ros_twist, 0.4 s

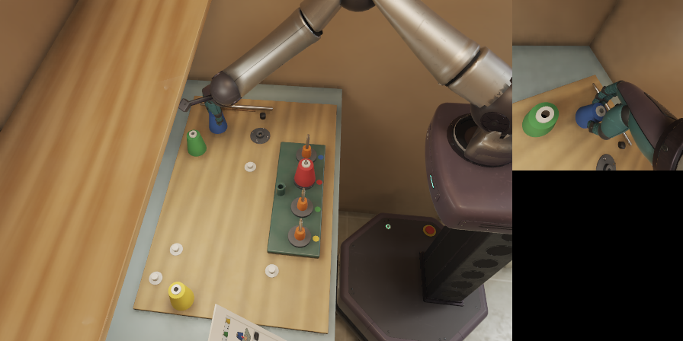R 679 -172 868, 0 -1 -100, 50 -87 1, 34, tips 15 23 124, 24 72 125, 7 72 125, -10 40 59, -21 40 53. Base. Camera 420 578 1758, 11 -54 -83, -99 -13 -5

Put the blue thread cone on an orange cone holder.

twist: {linear: {x: -0.001, y: 0.000, z: 0.046}, angular: {x: 0.00, y: 0.00, z: 0.00}}
gripper: {position: 0.019}
thumb: {thumb_x: 0.000, thumb_y: 0.000, thumb_z: 0.000}
index: {index_x: 0.000, index_y: 0.000, index_z: 0.000}
middle: {middle_x: 0.000, middle_y: 0.000, middle_z: 0.000}
ring: {ring_x: -0.002, ring_y: 0.004, ring_z: -0.005}
little: {little_x: -0.001, little_y: 0.002, little_z: -0.003}
cmd_vel: {linear: {x: 0.000, y: 0.000}, angular: {z: 0.000}}
